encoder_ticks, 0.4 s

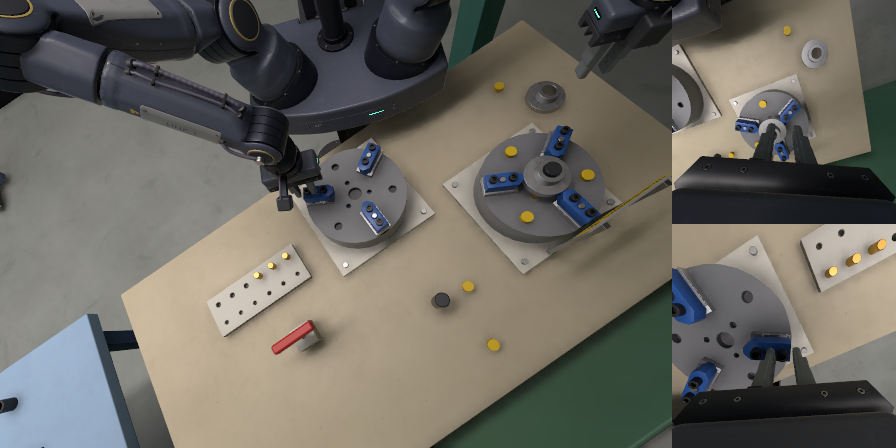R joints 20 41 42 129 -67 50 -108, 333 -129 132, 0 0 -100, 5 -100 0, 24. L joints 26 -4 -2 113 -20 62 -20, 303 398 292, 0 -1 -100, 0 100 -1, 24. Torso joints 590. Base. Camera 638 22 763, -31 -14 -94, 13 97 -19
2281,2516,2526,3513,1283,2621,816,24,2343,2006,2031,3339,1822,2756,1825,24,590,0,0,2048

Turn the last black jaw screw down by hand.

2311,2534,2562,3511,1269,2648,513,0,2343,2006,2031,3339,1821,2756,1826,24,590,0,0,2048
